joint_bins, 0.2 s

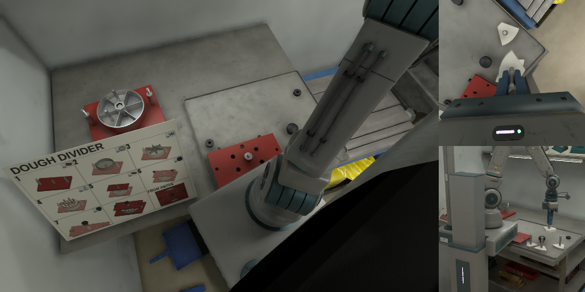R joints 49 12 -22 136 8 33 -18, 176 -313 169, 0 0 -100, -86 -51 0, 11. Torso joints 609. Base. Camera 14 224 809, 36 -24 -90, -51 -86 2

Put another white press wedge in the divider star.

106 122 136 135 121 128 154 1 128 128 128 128
